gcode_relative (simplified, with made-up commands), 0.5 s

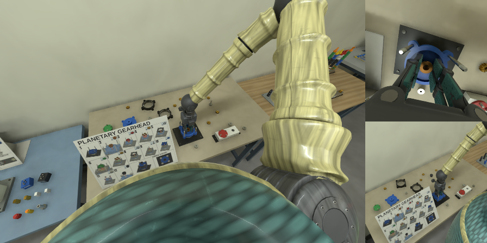R 555 -235 66, 0 1 -100, -2 -100 -1, 26. Base. Head -21 53. Camera 119 -28 789, 55 -22 -80, -37 -93 0

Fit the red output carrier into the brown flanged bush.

G91 G1 X0.1 Y0.1 Z9.5 A0.1 B0.0 C0.5 S41.7
